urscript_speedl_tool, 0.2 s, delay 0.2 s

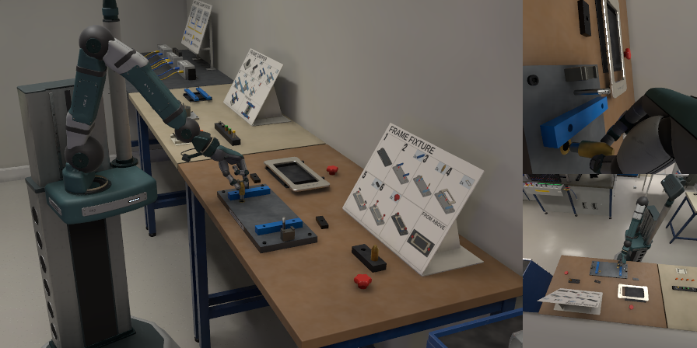R -65 730 1712, 39 81 -44, 77 -2 64, 5, tips 16 33 124, 16 60 125, 7 45 63. Base. Camera 807, 0 38 93, 100 0 0

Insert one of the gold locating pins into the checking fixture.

speedl(in_tool([0.025, 0.000, 0.034, 0.00, 0.00, 0.00]), a=5)
rq_move(255)
set_thumb([0.000, 0.000, 0.000])
set_index([0.000, 0.000, 0.000])
set_middle([0.000, 0.000, 0.000])
set_base([0.000, 0.000, 0.00])
